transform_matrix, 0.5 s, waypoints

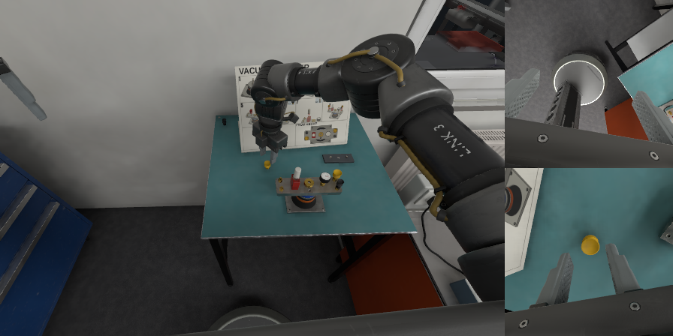R 626 -103 62, 0 0 -100, -81 -59 0, 40. L 391 340 421, 0 0 -100, 61 -79 0, 110. Base. Camera 126 -7 623, 63 -5 -78, -9 -100 0
right matrix: 0.592 -0.806 0.002 0.626 -0.806 -0.592 -0.002 -0.103 0.003 0.000 -1.000 0.062; gripper: 0.040
left matrix: 0.794 0.608 0.003 0.391 0.608 -0.794 -0.002 0.340 0.001 0.004 -1.000 0.421; gripper: 0.110
base: 0.000 0.000 0.000

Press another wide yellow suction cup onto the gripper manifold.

right matrix: 0.592 -0.806 0.005 0.625 -0.806 -0.592 -0.002 -0.104 0.005 -0.002 -1.000 0.032
left matrix: 0.794 0.608 0.003 0.391 0.608 -0.794 -0.003 0.340 0.001 0.004 -1.000 0.420
